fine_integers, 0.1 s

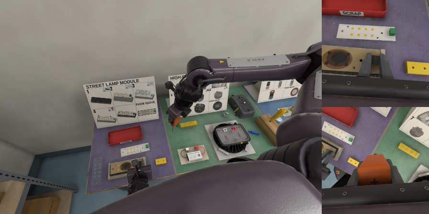R 418 -216 288, 20 9 -97, 39 -92 -1, 42. L 344 1 56, 69 -13 -71, -19 -98 0, 15. Base. Head -22 53. Camera 124 -30 817, 56 -22 -80, -37 -93 0
41784,-21551,28758,-30088,-6161,-3389,4185,34409,62,5578,28267,-2762,11697,1519,0,0,0,-3840,9253

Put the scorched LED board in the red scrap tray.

41759,-21553,28864,-30094,-6165,-3394,3165,34413,16,6816,28249,-2774,11713,920,2,-1,0,-3819,9232
